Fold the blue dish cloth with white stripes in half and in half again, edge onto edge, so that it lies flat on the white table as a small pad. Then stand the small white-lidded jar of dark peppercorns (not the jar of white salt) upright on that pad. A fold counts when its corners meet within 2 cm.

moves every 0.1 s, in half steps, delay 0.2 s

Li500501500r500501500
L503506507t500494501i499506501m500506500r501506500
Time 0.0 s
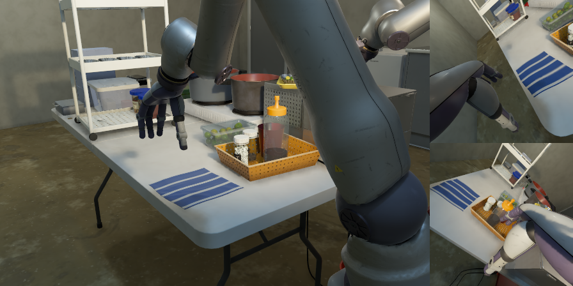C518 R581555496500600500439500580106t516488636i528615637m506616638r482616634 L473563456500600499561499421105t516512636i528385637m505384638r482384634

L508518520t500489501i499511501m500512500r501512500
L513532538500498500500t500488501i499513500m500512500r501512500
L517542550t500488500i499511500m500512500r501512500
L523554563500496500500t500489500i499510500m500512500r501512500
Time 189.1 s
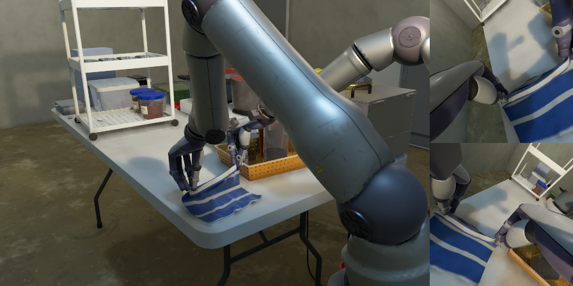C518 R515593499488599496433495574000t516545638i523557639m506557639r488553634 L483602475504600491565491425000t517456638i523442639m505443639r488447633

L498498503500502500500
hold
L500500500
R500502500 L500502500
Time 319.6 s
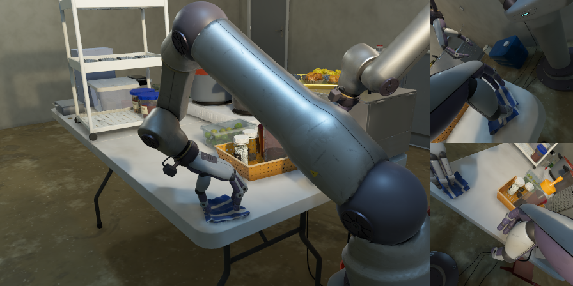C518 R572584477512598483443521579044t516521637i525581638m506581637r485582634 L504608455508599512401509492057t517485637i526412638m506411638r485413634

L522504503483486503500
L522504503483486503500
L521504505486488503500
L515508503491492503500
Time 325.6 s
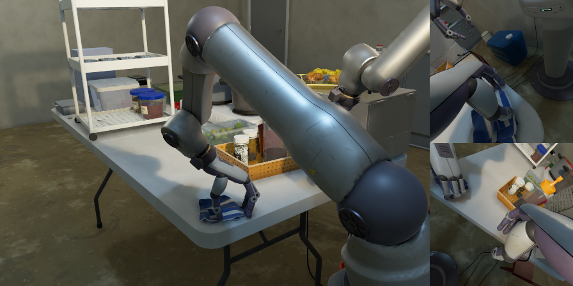C518 R572584477512598483443521579044t516521637i525581638m505581637r485582634 L511614457502599490403500477056t516486637i526413638m506413637r485412634

L500504500t500498500i500503500m500499501r500503500
L500494500t500492500i499509500m500507501r501508500
L500482500500498500500t500488500i499512500m500511501r501512500
L504478501498496499500t500489500i499513500m500512500r501512500
L512482501498494496500t500490500i499506500m500508500r501506500
L513490502498492496500t500492500i500504500m500506500r500505500
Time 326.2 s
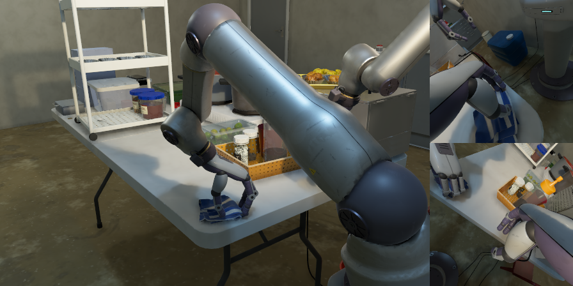C518 R572584477512598483443521579044t516521637i525581638m506581637r485582634 L511612457502599490403500476038t516477637i525424638m506421638r486422634

L513496502498490496500t500497500m500504500
L512498503498490496500m500501500r500503500
L512500503498492496500t500497499i500504499m500502499r501507500
L511504502498492496500t500499500i500501500m500501500r500501500
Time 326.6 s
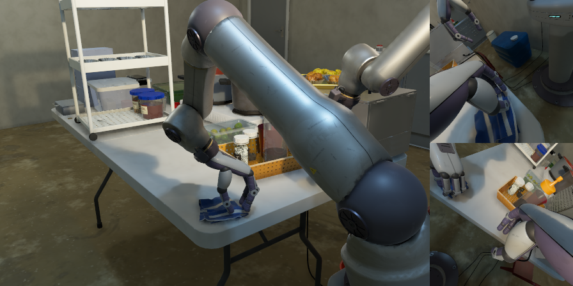C518 R572584477512598483443521579044t516521637i525581638m506581637r485582634 L514610457506599488405502469023t517469637i524429638m506429638r486429634

L512506501498492496500t500498500i500501500r500498500
L507506500t500495499i500502499m500502499
L504508501t500499500i500499500m500500499
Lt500501500m500499500
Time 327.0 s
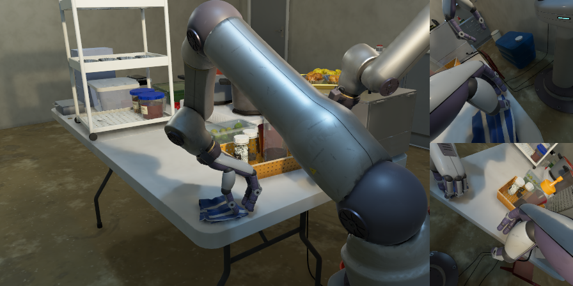C518 R572584477512598483443521579044t516521637i525581638m506581637r485582634 L516610457509599487407504464020t517467637i524431638m505430638r486430634

L500502500m500499501
L500500500501498498500
hold
L500500500500500500500
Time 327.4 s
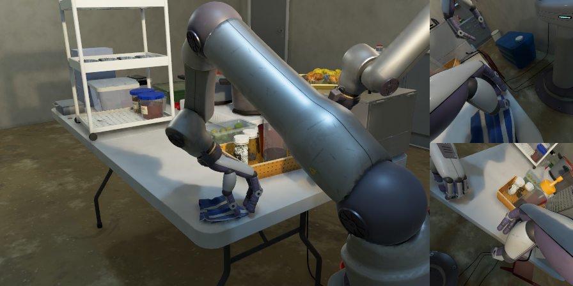C518 R572584477512598483443521579044t516521637i525581638m505581637r485582634 L517611457509599487407504464020t517467636i524430638m505429638r486429634

hold
L498506499
L497514501
L499516502
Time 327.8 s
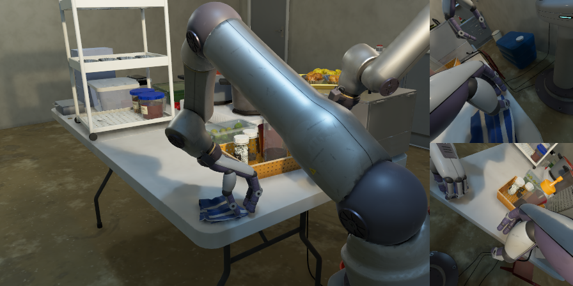C518 R572584477512598483443521579044t516521637i525581638m505581637r485582634 L517611457510599487407504463021t517467636i524430638m506430638r486429634

L500514500
L498508499
L500506500
Lt500501501
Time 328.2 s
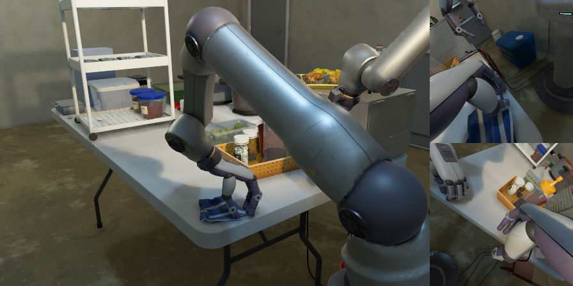C518 R572584477512598483443521579044t516521637i525581638m505581637r485582634 L516614457510599487407504463020t517467636i524430638m505430638r486429634

Lt499501501
Lt499499501i500503500m500503500r500503500
L503506499t499496500i500504500m500504500r500505500
Lt500497499i500503499m500502499r501507500
L504506501t500495499i500503499m500502499r501506500
L506506502t500496499r500505500
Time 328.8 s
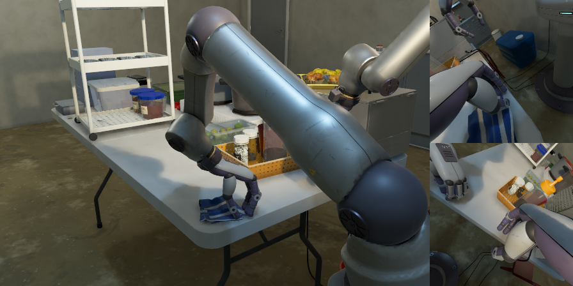C518 R572584477512598483443521579044t516521637i525581638m505581637r485582634 L517614458509599487407504463015t517465637i524433638m505433638r487432634

L506504502i500502500
L504504501
hold
L503502499
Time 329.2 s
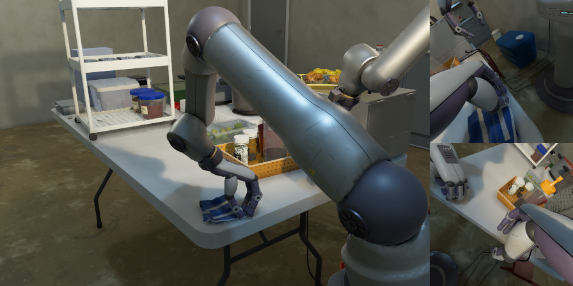C518 R572584477512598483443521579044t516521637i525581638m505581637r485582634 L517614458509599487407504463008t518460635i524436637m506434637r487438634

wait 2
Lt499499500
hold
L501500498
L501490498i500501500m500501500
L500478500r500501500
L500482500
L500494500t500499500
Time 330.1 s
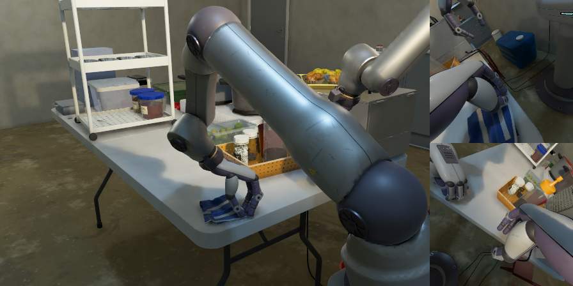C518 R572584477512598483443521579044t516521637i525581638m506581637r485582634 L518614458510599487407504463007t517459635i524436637m506435637r487438634

hold
hold
L495494497508498503500t500502500i500498500m500498500r500498500
L490488493514496507500t500511501i501490501m500490501r499490501
L483486489520492509500t500521502i502481501m500486501r498479501
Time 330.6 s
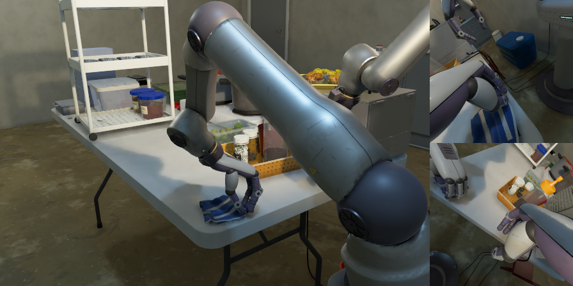C518 R572584477512598483443521579044t516521637i525581638m505581637r485582634 L518611458510599487407504463005t517458635i523437637m506435637r487439634

L481492489527490511500t500521501i502481500m500486500r498483500
L479496488528490512500m500488500r499490499
L480498487528492512500r499492499
L480502487525492512500
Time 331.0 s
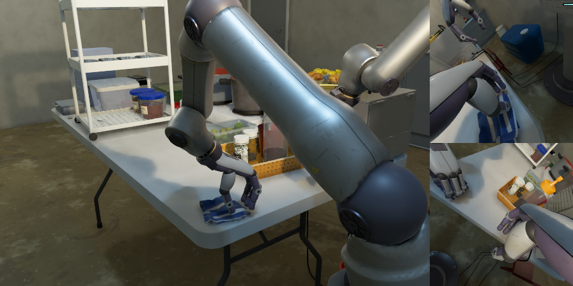C518 R572584477512598483443521579044t516521637i525581638m505581637r485582634 L514609457503600503409504459039t517476637i525420638m505422638r486421635

L482504488524492511500
L487506491520494509500r500499500
L488506492517496507500
L493504496509498504500
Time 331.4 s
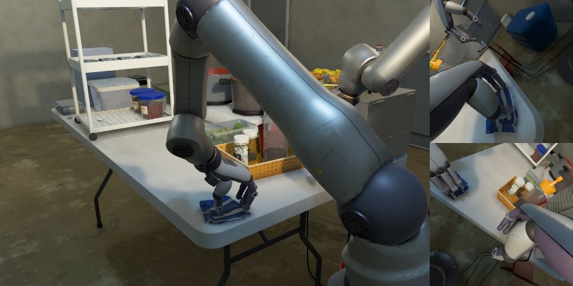C518 R572584477512598483443521579044t516521637i525581638m506581637r485582634 L510609455494597522411505454051t517482637i526415638m506415638r485414634

hold
hold
hold
L504508501498492503500
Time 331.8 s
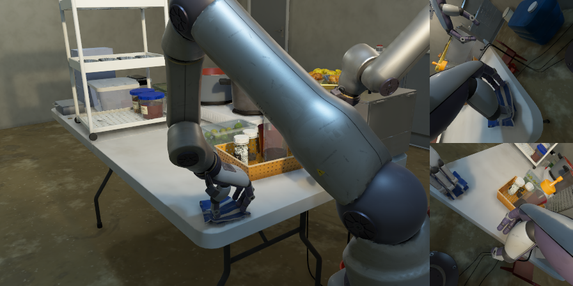C518 R572584477512598483443521579044t516521637i525581638m506581637r485582634 L508610454490595530412505453051t517483637i526415638m505415638r485414634

L507516500497486505500
L506518499498490503500
L501518498
L500512500501504498500
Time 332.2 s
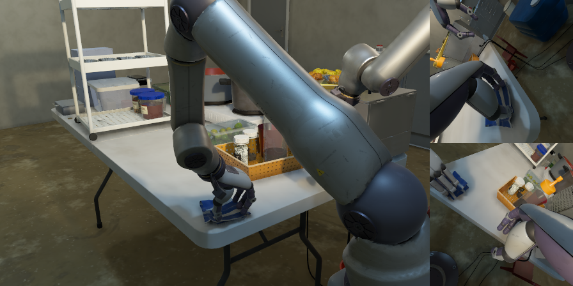C518 R572584477512598483443521579044t516521637i525581638m506581637r485582634 L509612454486595527415502447051t517483637i526415638m505415638r485414634

L499504502501510498500
L498502503500512500500
L498502503500512500500i500500501
hold
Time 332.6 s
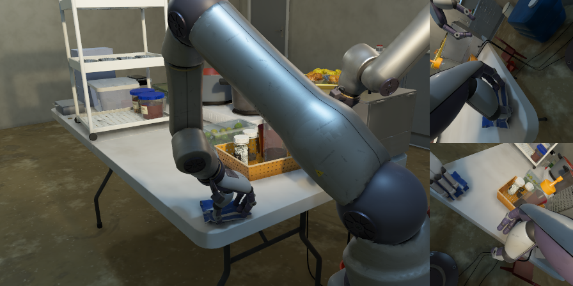C518 R572584477512598483443521579044t516521637i525581638m505581637r485582634 L509614454487595528413503451051t517483637i526415637m506415638r485414634

hold
L498504499501500496500i500499500
L498506499503500492500
L497506501503500495500
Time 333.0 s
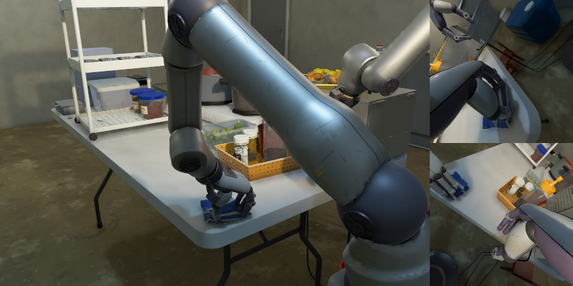C518 R572584477512598483443521579044t516521637i525581638m505581637r485582634 L509614454489595529411504454051t517483637i526415638m505415638r485414634

L499506502
hold
Lt501501501
Lt501504501i500498500m500497500r500497500
L501506503t501508501i501494500m500493500r499494500
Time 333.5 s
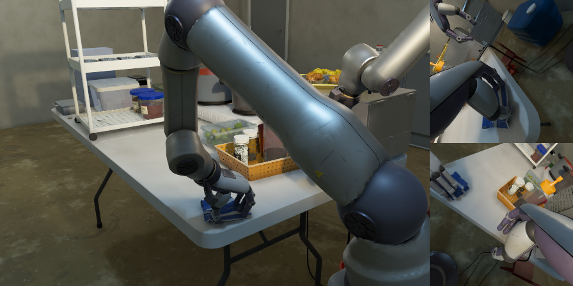C518 R572584477512598483443521579044t516521637i525581638m505581637r485582634 L509614454492595530411507454051t516482636i526414638m506415638r485414634

L504508505t501510500
L504508505t501510500
L502508504t501509500
L501508503t502508500
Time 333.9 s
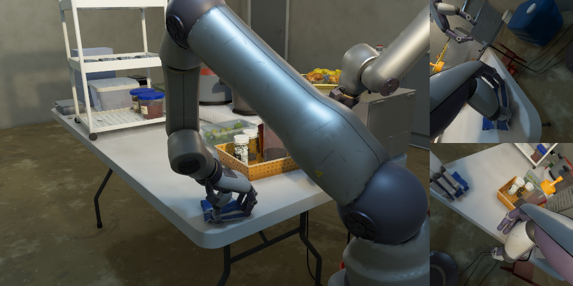C518 R572584477512598483443521579044t516521637i525581638m505581637r485582634 L510614455492595530411507454061t516486637i526409638m506408638r485408634

L501508503
Lt502507500
hold
hold
